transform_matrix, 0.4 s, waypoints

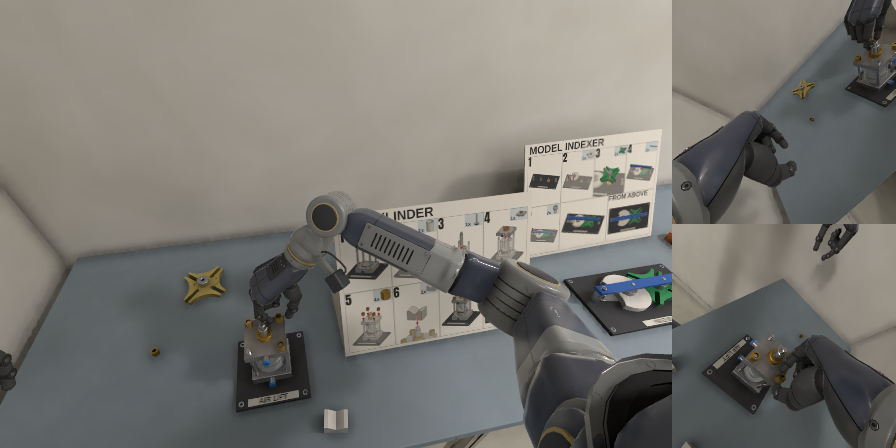R 473 -29 129, 0 0 -100, -4 100 0, 10, tips 16 29 124, 15 65 125, 6 43 70, -10 40 64, -22 39 58. L 397 334 232, 1 0 -100, -94 34 -1, 12, tips 15 -28 124, 15 -66 125, 7 -44 74, -10 -40 66, -21 -39 60. Base. Head -18 42. Camera 113 -24 672, 71 -23 -67, -31 -95 0
right matrix: -0.999 -0.039 -0.003 0.473 -0.039 0.999 0.000 -0.029 0.003 0.000 -1.000 0.129; gripper: 0.010; thumb: 0.016 0.029 0.124; index: 0.015 0.065 0.125; middle: 0.006 0.043 0.070; ring: -0.010 0.040 0.064; little: -0.022 0.039 0.058
left matrix: -0.343 -0.939 0.005 0.397 -0.939 0.343 -0.002 0.334 0.001 -0.006 -1.000 0.232; gripper: 0.012; thumb: 0.015 -0.028 0.124; index: 0.015 -0.066 0.125; middle: 0.007 -0.044 0.074; ring: -0.010 -0.040 0.066; little: -0.021 -0.039 0.060
base: 0.000 0.000 0.000
head: -0.312 0.733

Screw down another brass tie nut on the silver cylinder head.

right matrix: -1.000 -0.028 -0.004 0.473 -0.028 1.000 0.000 -0.029 0.004 0.000 -1.000 0.128; gripper: 0.004; thumb: 0.015 0.033 0.124; index: 0.015 0.061 0.125; middle: 0.006 0.043 0.075; ring: -0.010 0.040 0.066; little: -0.021 0.039 0.060
left matrix: -0.343 -0.939 0.005 0.397 -0.939 0.343 -0.001 0.334 0.000 -0.005 -1.000 0.232; gripper: 0.011; middle: 0.007 -0.043 0.074; little: -0.021 -0.039 0.059
head: -0.310 0.733
